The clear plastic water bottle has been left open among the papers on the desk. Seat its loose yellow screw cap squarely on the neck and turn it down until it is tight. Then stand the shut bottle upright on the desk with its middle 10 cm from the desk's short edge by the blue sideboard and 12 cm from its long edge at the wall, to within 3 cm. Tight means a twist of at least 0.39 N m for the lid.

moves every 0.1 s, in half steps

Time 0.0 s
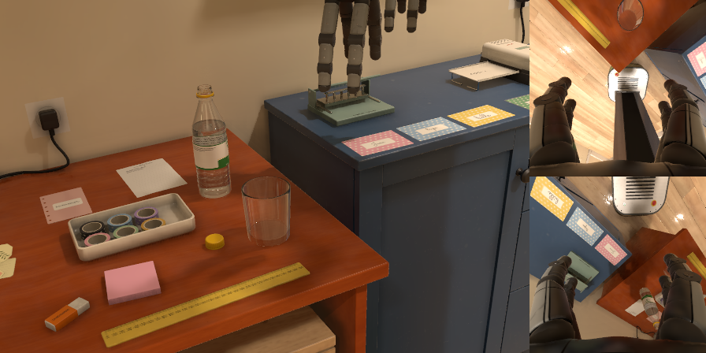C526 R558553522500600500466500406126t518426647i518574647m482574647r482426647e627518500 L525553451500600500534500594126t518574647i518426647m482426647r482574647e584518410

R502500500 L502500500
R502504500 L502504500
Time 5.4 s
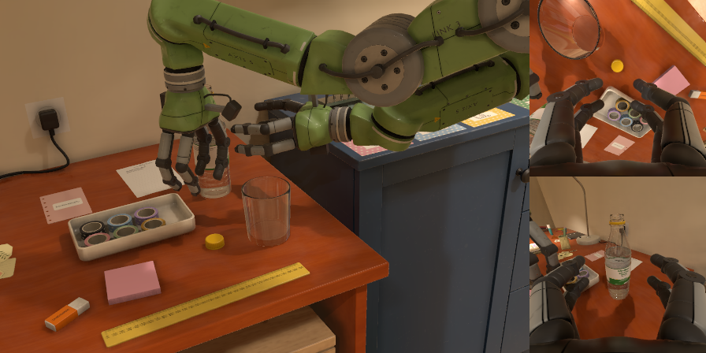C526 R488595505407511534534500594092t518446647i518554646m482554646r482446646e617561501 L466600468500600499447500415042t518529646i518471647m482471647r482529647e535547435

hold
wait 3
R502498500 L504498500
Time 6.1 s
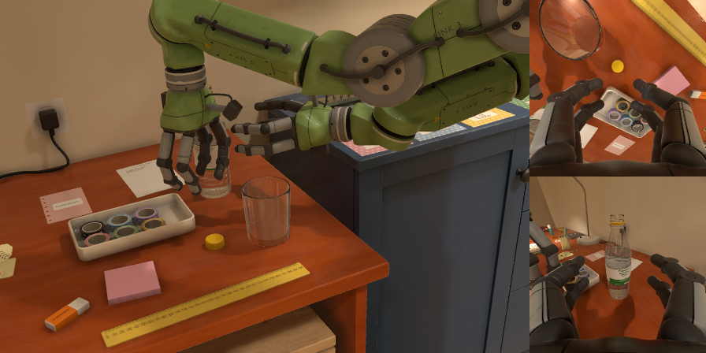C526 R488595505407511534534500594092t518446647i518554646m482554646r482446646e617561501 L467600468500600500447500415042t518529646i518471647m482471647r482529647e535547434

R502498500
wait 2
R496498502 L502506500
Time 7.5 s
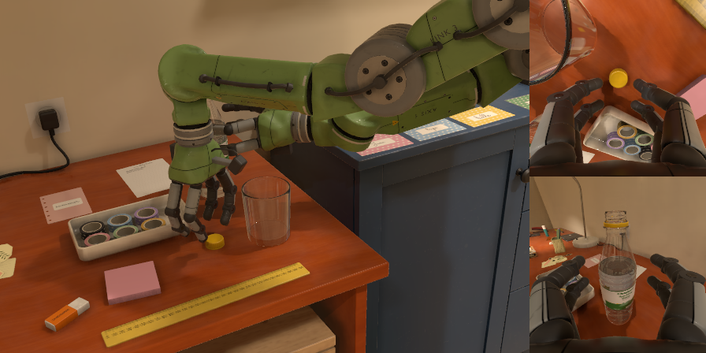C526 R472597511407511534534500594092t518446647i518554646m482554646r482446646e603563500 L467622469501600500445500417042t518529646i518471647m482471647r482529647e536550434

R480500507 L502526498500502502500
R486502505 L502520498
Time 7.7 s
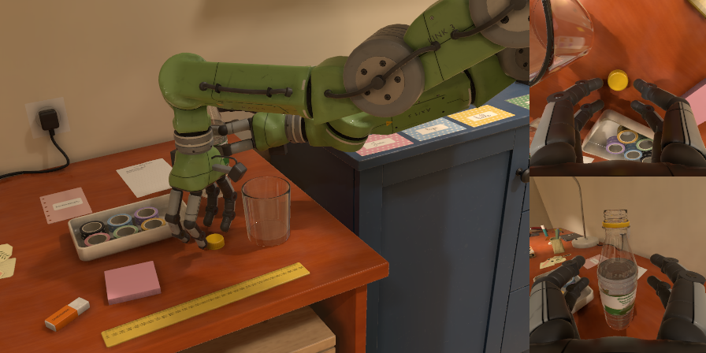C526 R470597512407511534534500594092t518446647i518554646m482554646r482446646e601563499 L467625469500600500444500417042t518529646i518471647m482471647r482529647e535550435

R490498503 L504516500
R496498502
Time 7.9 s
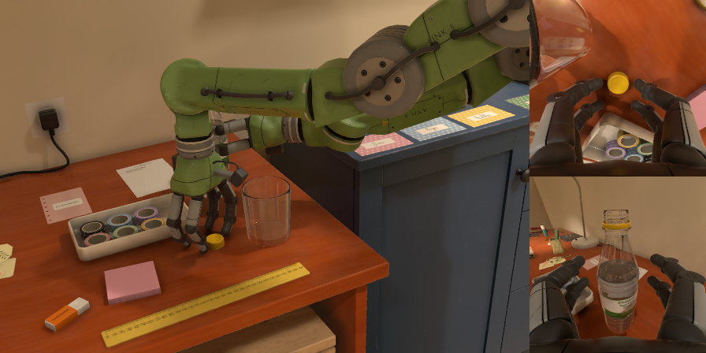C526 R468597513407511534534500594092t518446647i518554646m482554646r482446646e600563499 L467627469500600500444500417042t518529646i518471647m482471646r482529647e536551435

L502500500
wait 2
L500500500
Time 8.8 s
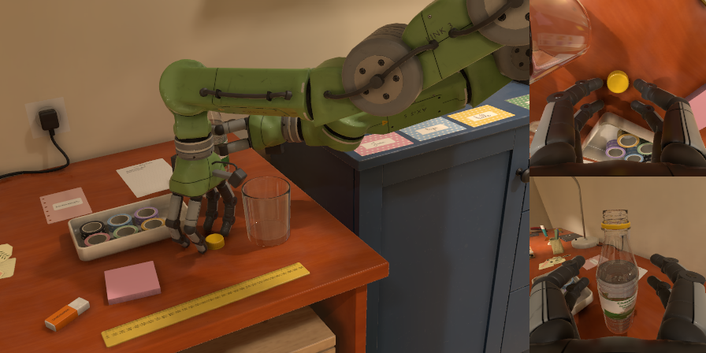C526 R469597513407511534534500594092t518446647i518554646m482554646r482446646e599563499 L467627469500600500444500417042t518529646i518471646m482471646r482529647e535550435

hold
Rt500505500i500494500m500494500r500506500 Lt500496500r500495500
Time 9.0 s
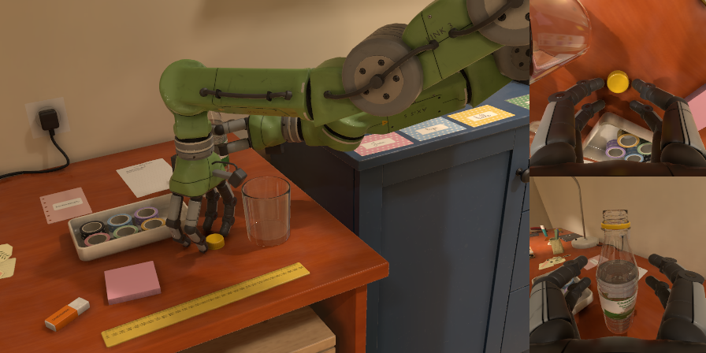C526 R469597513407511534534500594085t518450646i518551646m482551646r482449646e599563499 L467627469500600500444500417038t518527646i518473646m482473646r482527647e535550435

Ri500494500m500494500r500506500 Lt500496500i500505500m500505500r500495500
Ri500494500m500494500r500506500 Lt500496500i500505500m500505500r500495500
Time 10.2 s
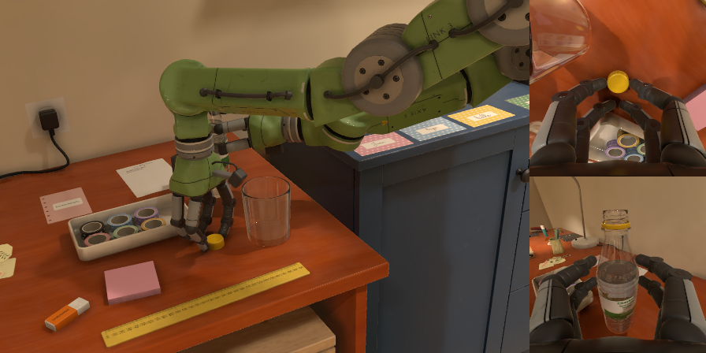C526 R469597513407511534534500594052t518464647i518532646m482538647r482461646e599563499 L467627469500600500444500417031t518523647i518477646m482491647r482509647e535550435

Rt500505500i500495500m500500499 Lm500505500r500495500
Rt500505500i500501500 Lt500493498i500509497m500508496r500492496
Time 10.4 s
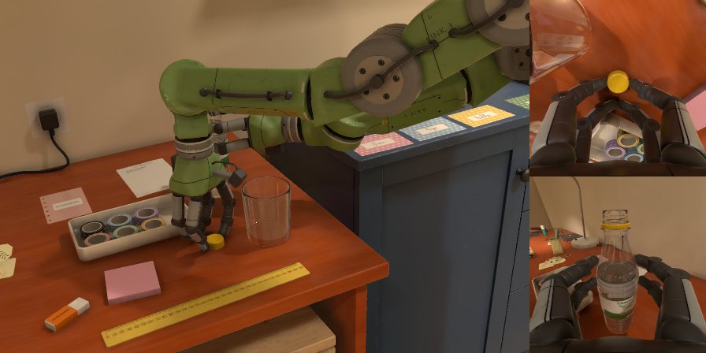C526 R469597513407511534534500594048t518467647i518530646m482538647r482460646e599563499 L467627469500600500444500417031t518523647i518476647m482493647r482507647e535550435

Rt500502500i500501500 Lt500481493i500527489m500524485r500476485
Rt500512497i500482495m500482497r500518497 Lt500470486i500541478m500537472r500463472
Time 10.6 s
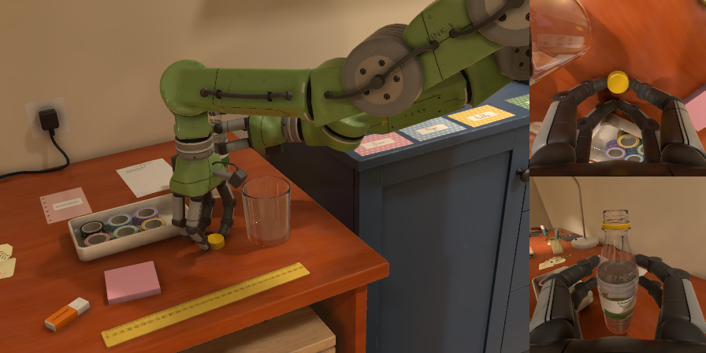C526 R468597513407511534534500594048t518468647i518532647m482539646r482460646e599563499 L467627469500600500444500417026t518521646i518479646m482494646r482505646e535550435

Rt500524492i500464487m500463490r500536490 Lt500469484i500542475m500539469r500461469
Rt500533486i500454477m500452480r500547481 Lt500469484i500541476m500538470
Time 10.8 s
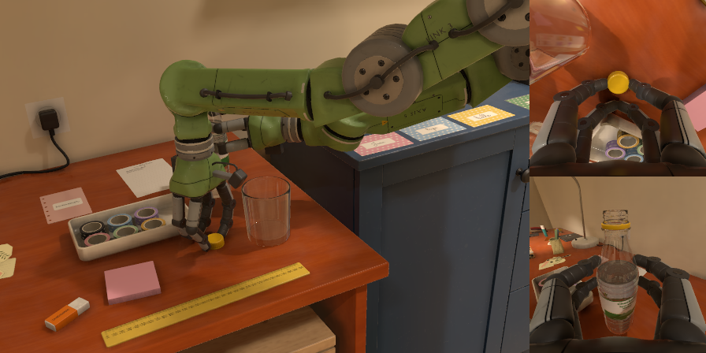C526 R468597513407511534534500594043t518470646i518529646m482536646r482463646e599563499 L467627469500600500444500417024t518520646i518480645m482495645r482505645e535550435

Ri500456478m500454481 Lm500538471r500462470
Rm500456481r500545482
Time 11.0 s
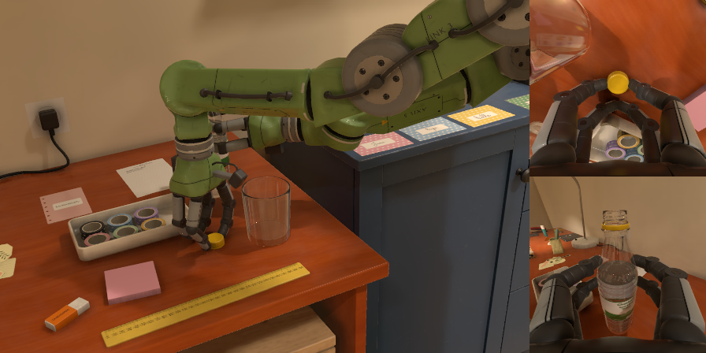C526 R468597513407511534534500594039t519472646i518526645m482533646r482465645e599563499 L467628469500600500444500417024t518520646i518480645m482495645r482504645e535550435

Ri500458479
Rt500530488
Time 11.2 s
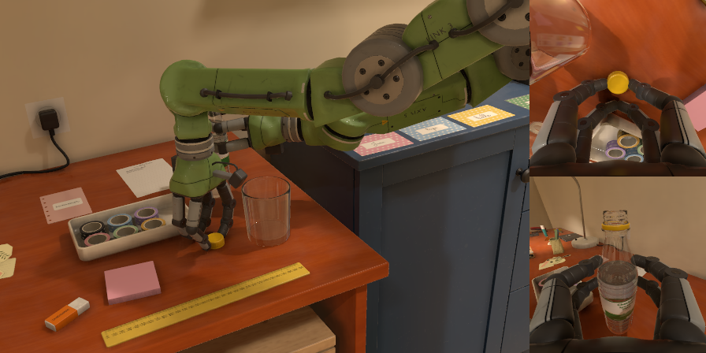C526 R468597513407511534534500594039t519472645i518527645m482533646r482465645e599563499 L467627469500600500444500417024t518520646i518480645m482495645r482504645e535550435

hold
hold
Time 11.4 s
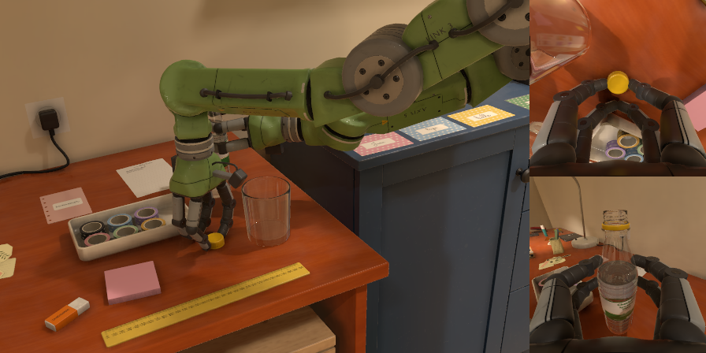C526 R468597513407511534534500594038t519472645i518527645m482533646r482465645e599563499 L467627469500600500444500417024t518520646i518480645m482495645r482504645e535550435

hold
hold
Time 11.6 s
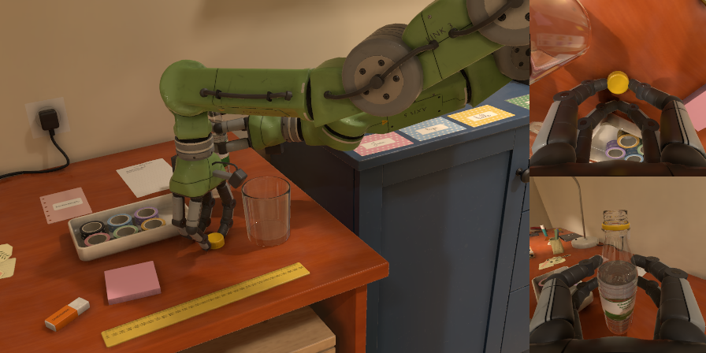C526 R468597513407511534534500594038t519472645i518527645m482533646r482465645e599563499 L467627469500600500444500417024t518520646i518480645m482495645r482504645e535550435

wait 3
L502494500
L502482500
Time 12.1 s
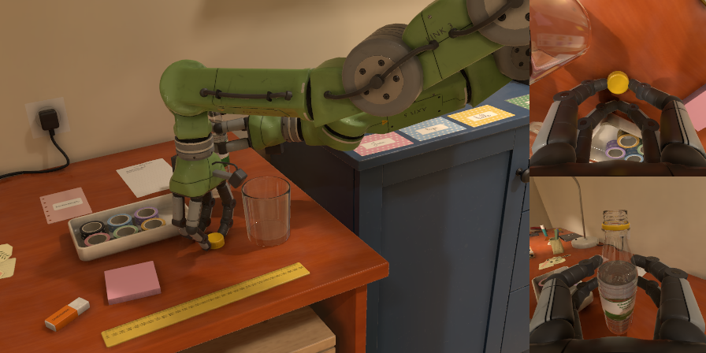C526 R468597513407511534534500594038t519472645i518527645m482533646r482465645e599563499 L467627469500600500444500417024t518520646i518480645m482495645r482504645e535550435

L502466500
L500452502
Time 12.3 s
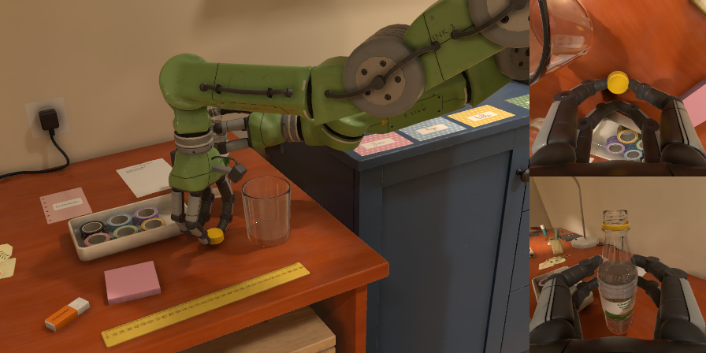C526 R468597513407511534534500594038t519472645i518527645m482533646r482465645e599563499 L467624469500600500444500417024t518520646i518480645m482495645r482504645e536550434

R502498500 L502440502500488498500
R502492500 L500424504500464498500
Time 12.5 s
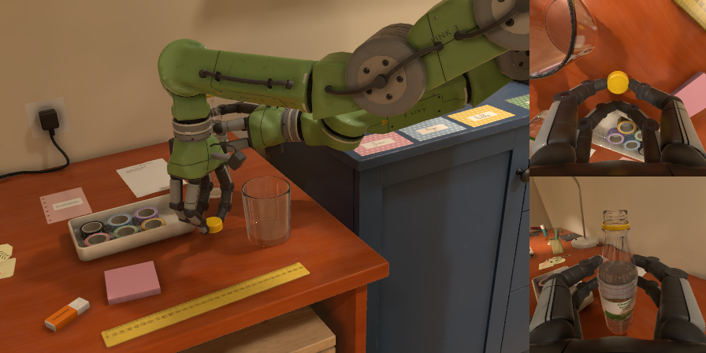C526 R468597513407511534534500594038t519472645i518527645m482533646r482465645e599563499 L467618469500600500446500416024t518520646i518480645m482495645r482504645e536550434

R506484496 L498414504500442500500
R511476491 L499410508500430500500
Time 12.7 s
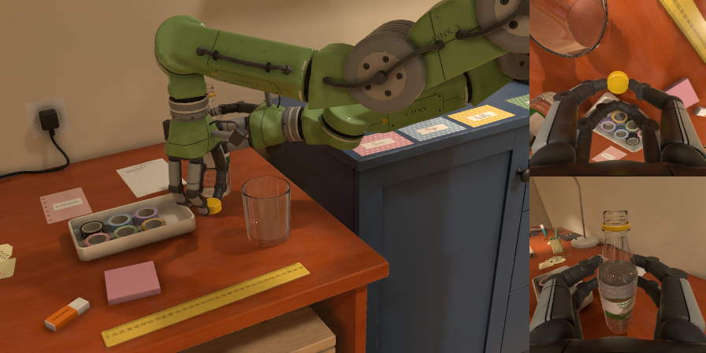C526 R469597513407512534534500594038t519472645i518527645m482533646r482465645e600563499 L466609469500600500464500407024t518520646i518480645m482495645r482504645e536549435

R517476485 L503410514500426498500
R525486480 L505410518500422498500
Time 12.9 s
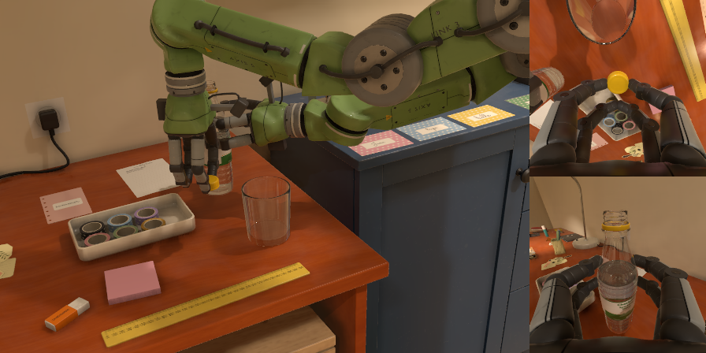C526 R470594511407511534534500594038t519472645i518527645m482533646r482465645e602562499 L466600471500600500490500400024t518520646i518480645m482495645r482504645e535547435

R525496480 L507412520500418498500
R519506485 L508412523500416498500
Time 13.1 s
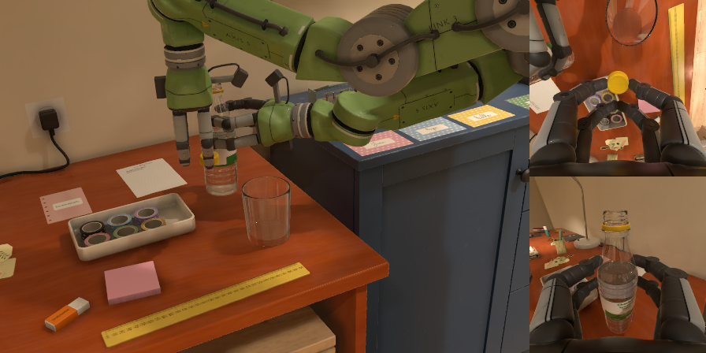C526 R473594509407511534534500594038t519472645i518527645m482533646r482465645e604562499 L467591473500600500519501402024t518520646i518480645m482495645r482504645e534544437

R511512491 L510416531500416498500
R504512496 L511422541498416500500
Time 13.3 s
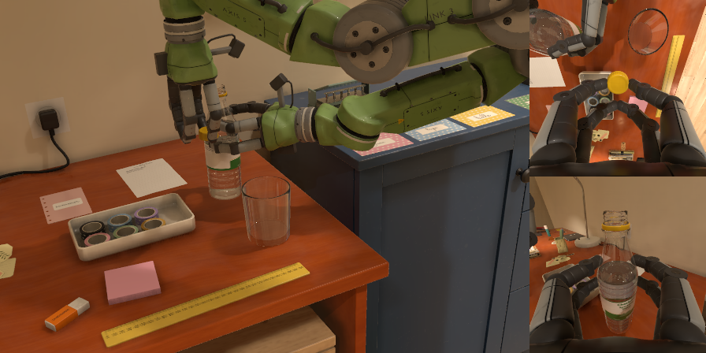C526 R474596508407511534534500594038t519472645i518527645m482533646r482465645e605563499 L468582476500600501548501412024t518520646i518480645m482495645r482504645e533540439

R502508498 L514432551498416500500
R502506500 L519442563500418498500e491454541
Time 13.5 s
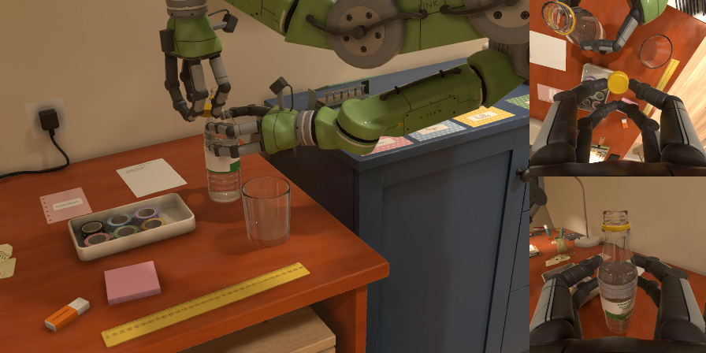C526 R474597508407511534534500594038t519472645i518527645m482533646r482465645e604563499 L469575481500600500572500431024t518520645i518480645m482495645r482504645e532536443

L519458569500426498500e493454539
L519474569500434500500e497464540
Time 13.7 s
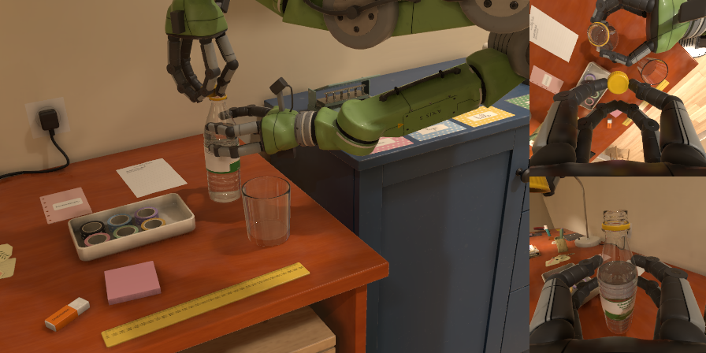C526 R474597508407510534534500594038t519472645i518527645m482533646r482465645e604563499 L470570489500600500589500454024t518520645i518480645m482495645r482504645e531531447

L517488563500444500500
L514494555502456500500
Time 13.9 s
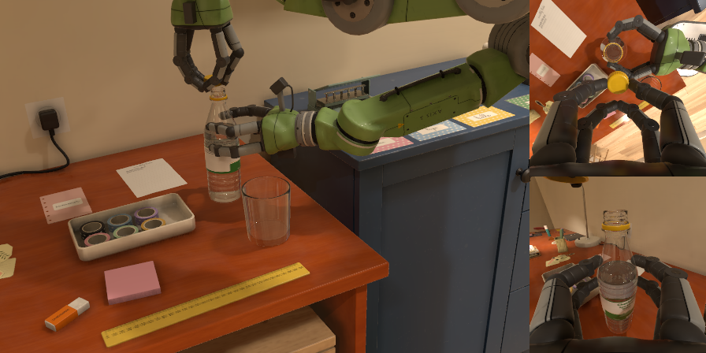C526 R474597508407510534534500594038t519472645i518527645m482533646r482465645e604563499 L472569496501600499596499473024t518520645i518480645m482495645r482504645e531529451

L509498543502466502500
L508500531502476502500
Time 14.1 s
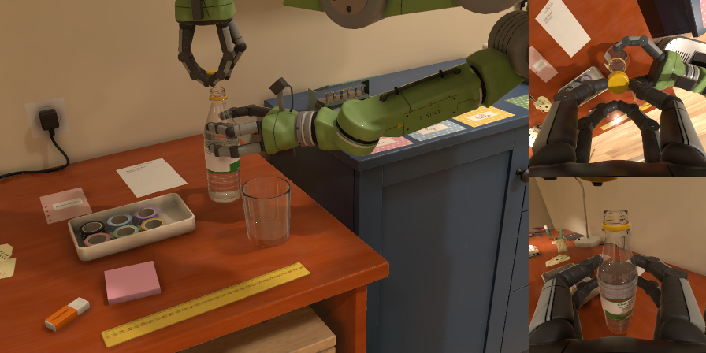C526 R474597508407510534534500594038t519472645i518527645m482533646r482465645e604563499 L473569501501600500599499486024t518520645i518480645m482495645r482504645e531528454

L507498520502484502500
L505498508
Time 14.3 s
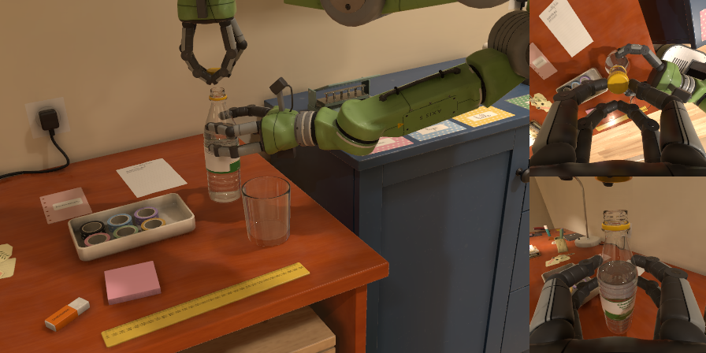C526 R474597508407510534534500594038t519472645i518527645m482533646r482465645e604563499 L474569503500600500600500493024t518520645i518480645m482495645r482504645e531528456

hold
hold
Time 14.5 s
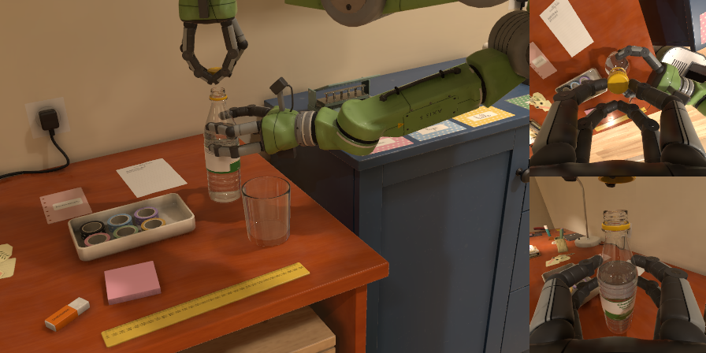C526 R474597508407510534534500594038t519472645i518527645m482533646r482465645e604563499 L474569504500600500600500493024t518520645i518480645m482495645r482504645e531528456

L502498498
hold
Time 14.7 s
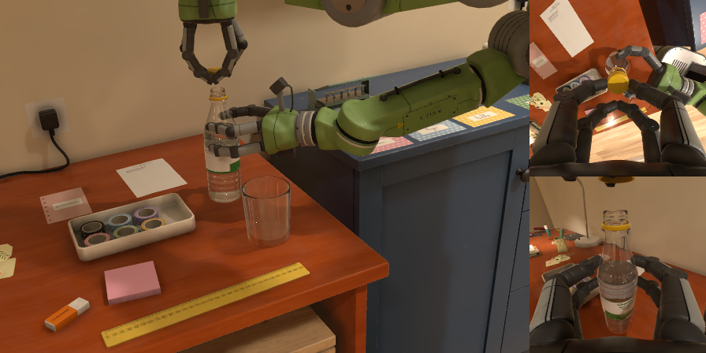C526 R474597508407510534534500594038t519472645i518527645m482533646r482465645e604563499 L474569504500600501600500493024t518520645i518480645m482495645r482504645e531528456

L502502498
L502510498
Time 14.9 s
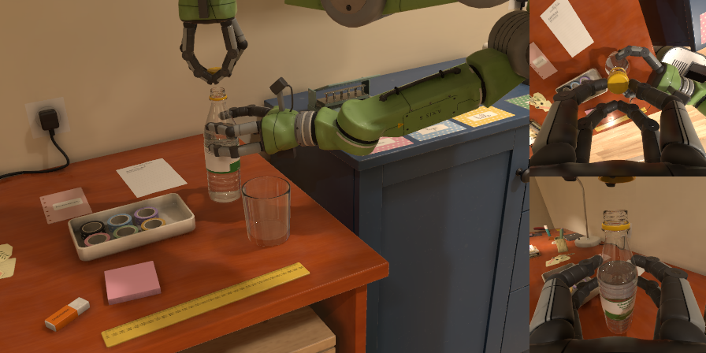C526 R474597508407510534534500594038t519472645i518527645m482533646r482465645e604563499 L474569504500600501600500493024t518520645i518480645m482495645r482504645e531528456

L502518496
L502524496
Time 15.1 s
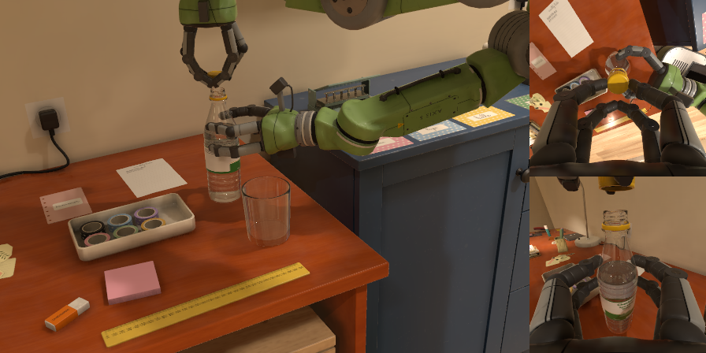C526 R474597508407510534534500594038t519472645i518527645m482533646r482465645e604563499 L474571504500600501600500493024t518520645i518480645m482495645r482504645e531529455

L502524496
L502520498
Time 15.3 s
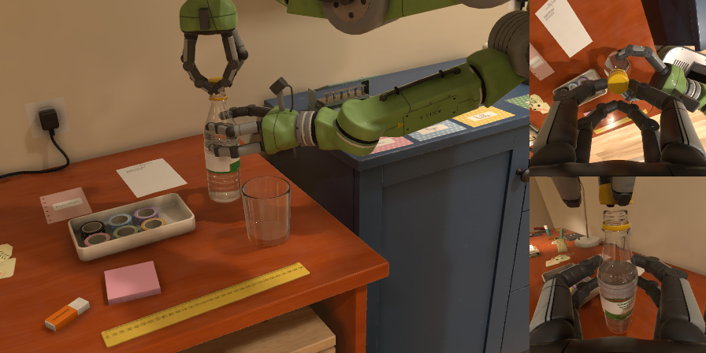C526 R474597508407510534534500594038t519472645i518527645m482533646r482465645e604563499 L474573503500600500600500493024t518520645i518480645m482495645r482504645e531530455

Rt499529488i501458479m501456480r501544482 L502516498
L504512498
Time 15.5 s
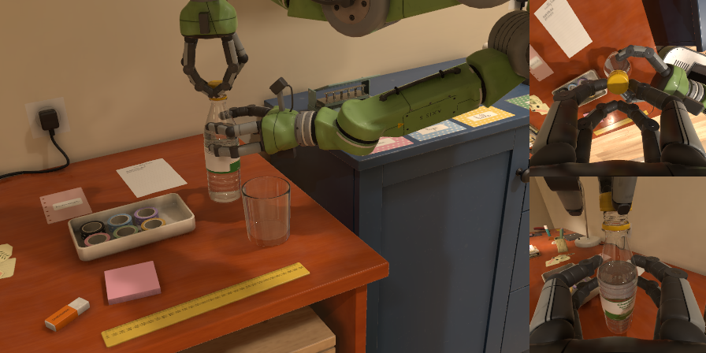C526 R474597508407510534534500594038t519472645i518527645m482533646r482465645e604563499 L474575503500600501600500493024t518519645i518480645m482495645r482504645e531531455

L504514496
hold
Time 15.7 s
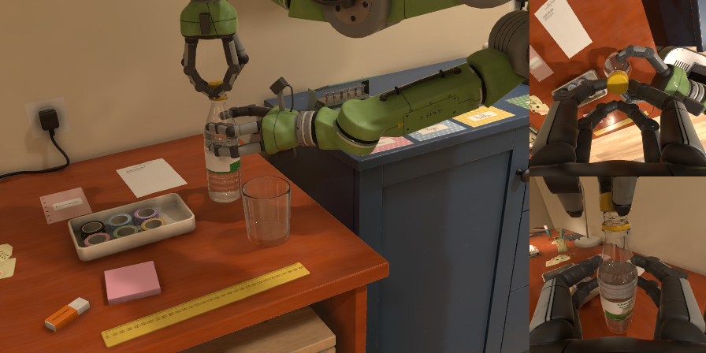C526 R474597508407510534534500594038t518472645i518526645m482533646r482465645e604563499 L474575503500600501600500493024t518519645i518480645m482495645r482504645e531531455

L500512498498508500500
L498512498496526500500
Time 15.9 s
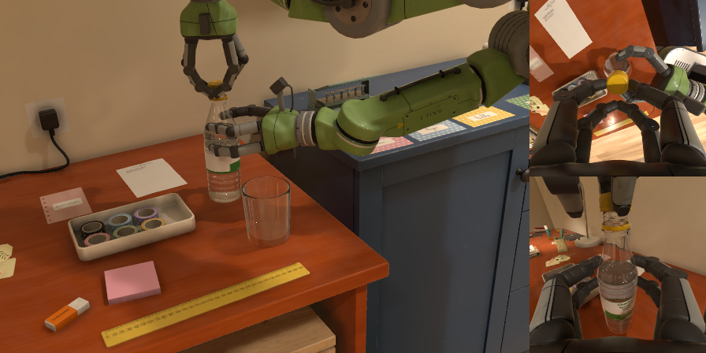C526 R474597508407510534534500594038t518472645i518526645m482533646r482465645e604563499 L474575503500600502600500493024t518519645i518479645m482495645r482504645e531531455

L496512498496548500500
L492512501498568500500
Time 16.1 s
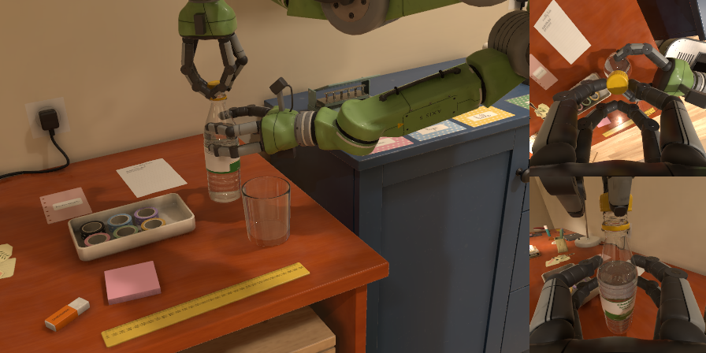C526 R474597508407510534534500594038t518472645i518526645m482533646r482465645e604563499 L473575504500600501597500476024t519519645i518479645m482495645r482504645e531530455

L490512503498588500500
Ri501459480m501457481r501544483 L488512505498602500500
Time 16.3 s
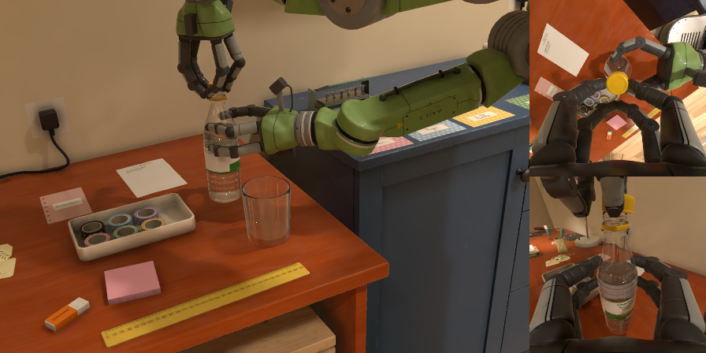C526 R474597508407510534534500594038t518472645i518526645m482533646r482465645e603563499 L471576504500600501585500448024t519519645i518479645m482495645r482504645e530528456

Ri501459480m501457481r501544483 L491512509498610502500
Ri501458480m501456481r501544483 L493502515500612502500
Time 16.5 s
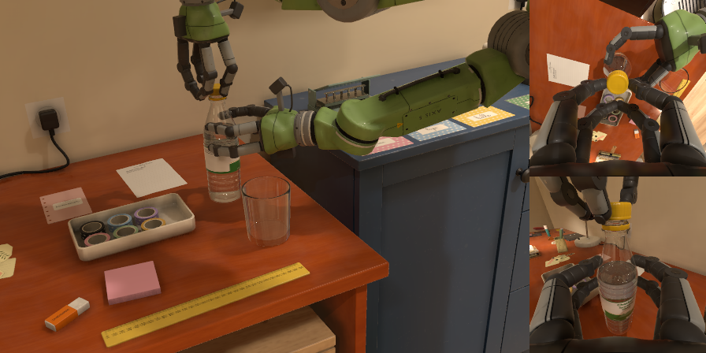C526 R474597508407511534534500594038t518472645i518526645m482533646r482465645e604563499 L470577505501600500567500425024t519519645i518479645m482495645r482504645e529526456

Ri501458480m501456481r501544483 L499502516500612500500
Ri501458480m501456481r501544483 L501502516500614500500
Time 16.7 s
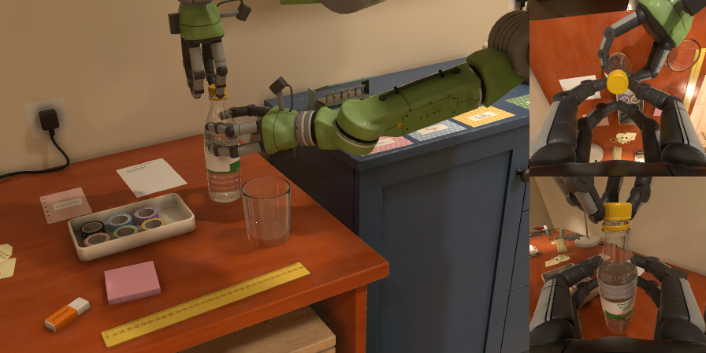C526 R474597508407511534534500594038t518472645i518526645m482533646r482465645e604563499 L469577506500600501532500405024t518519645i518479645m482495645r482504645e528523457

Ri501458480m501457481r501544483 L503502516500612502500
Ri501459480m501457481r501544483 L507502516500612502500
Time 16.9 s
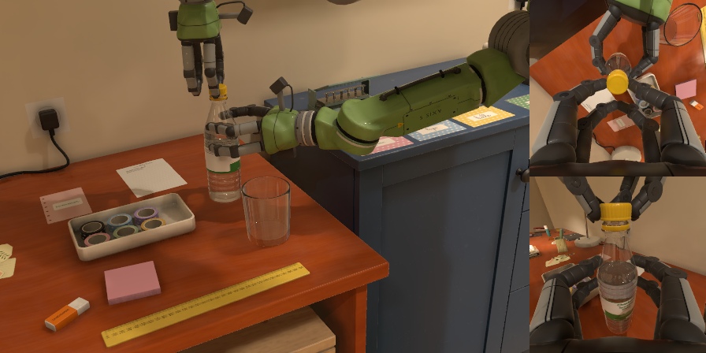C526 R474597508407510534534500594038t518472645i518526645m482533646r482465645e604563499 L469577509500600500482501402024t518519645i518479645m482495645r482504645e528521459

Ri501459480m501457481r501544483 L511502515500612500500
Ri501459480m501457481r501544483 L513502513500612500500
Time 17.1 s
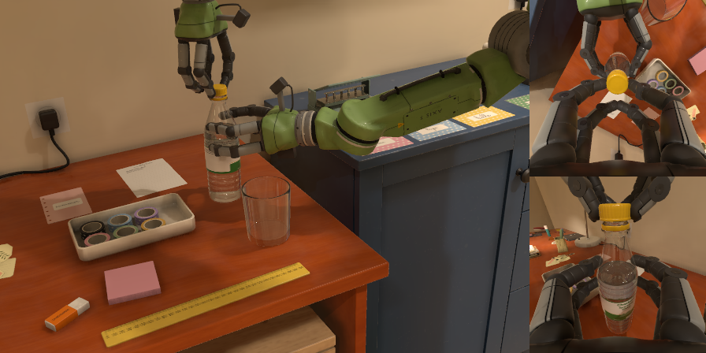C526 R474597508407510534534500594038t518472645i518526645m482533646r482465645e604563499 L470577510500600500454500411024t518519645i518479645m482495645r482504645e528519460

Rt500529489i501459480m501456481r501544483 L517502511500612502500
Ri501459480m501457481r501544483e498504500 L519502509500612502500e510490503
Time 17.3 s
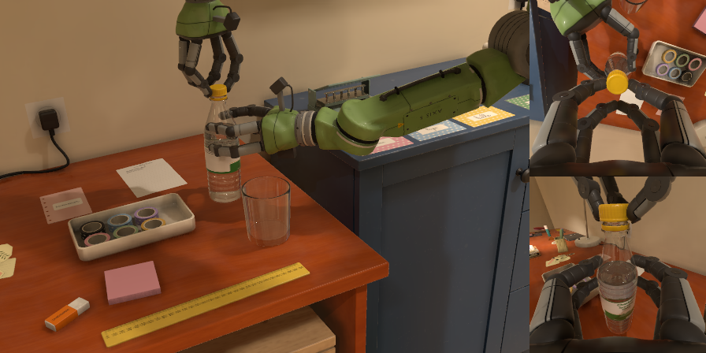C526 R474597508407510534534500594038t519472645i518526645m482533646r482465645e604563499 L471577512500600500417500445024t518519645i518479645m482495645r482504645e529518460

Ri501459480m501457481r501544483 L520502505500612500500
Ri501459480m501457481r501545483 L520502501500612500500
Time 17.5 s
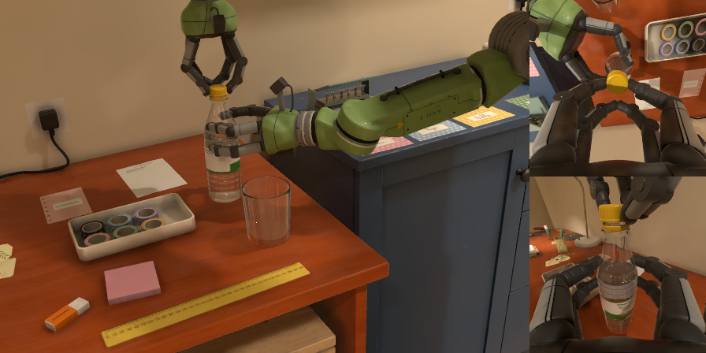C526 R474597508407510534534500594038t519472645i518526645m482533646r482465645e604563499 L473577512500600500401500483024t518519645i518479645m482495645r482504645e530517460

Ri501459480m501457481r501545483 L520502497500610500500
Ri501459480m501457481r501545483 L520502493500610500500
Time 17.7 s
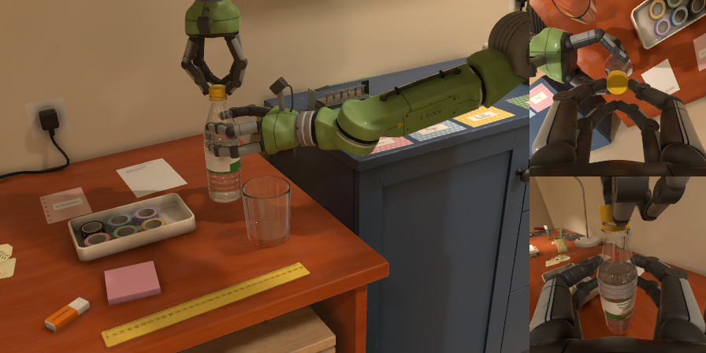C526 R474597508407510534534500594038t519472646i518526645m482533646r482465645e604563499 L474577513500600500401500513024t518519645i518479645m482495645r482504645e532517460

Ri501459480m501457480r501545482 L519502489500610500500
Ri501459480m501457480r501545482 L517502487500610500500
